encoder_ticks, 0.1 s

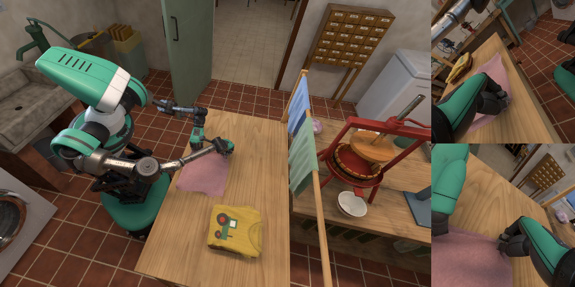R joints 94 1 -81 47 99 -58 -37, 633 126 821, 1 2 -100, 24 97 2, 0, tips 16 40 126, 22 52 126, 2 47 126, -13 47 121, -28 49 110. L joints 41 35 -20 112 79 -91 -43, 464 111 821, 1 -9 -100, -6 99 -9, 0, tips 12 -41 124, 22 -49 125, 3 -45 124, -13 -46 122, -27 -49 109. Torso joints 156. Base. Camera 703 -578 1732, -11 64 -76, 97 22 5
3122,2056,1130,2578,3172,1391,1624,0,16,40,126,22,52,126,2,47,126,-13,47,121,-28,49,110,2513,2441,1817,3323,2951,1008,1555,0,12,-41,124,22,-49,125,3,-45,124,-13,-46,122,-27,-49,109,156,0,0,2048

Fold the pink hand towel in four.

3127,2055,1114,2578,3183,1401,1631,0,19,73,111,19,35,119,4,40,122,-13,49,122,-28,50,110,2509,2444,1817,3327,2945,1011,1558,1,18,-67,111,19,-33,117,5,-40,121,-13,-48,122,-28,-51,109,157,0,0,2048
